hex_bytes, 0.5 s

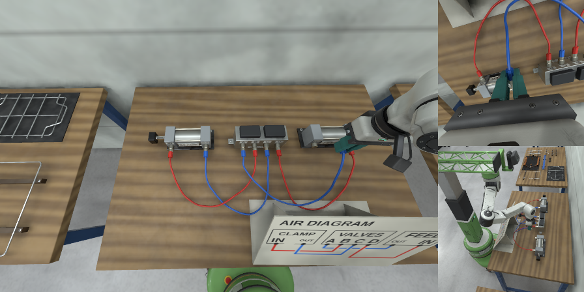R 354 420 160, 0 100 -1, -100 0 5, 14. Base. Head 0 69. Camera 1461, 0 93 36, 100 0 0

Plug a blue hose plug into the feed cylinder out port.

800800800800800800FFF800800800800800
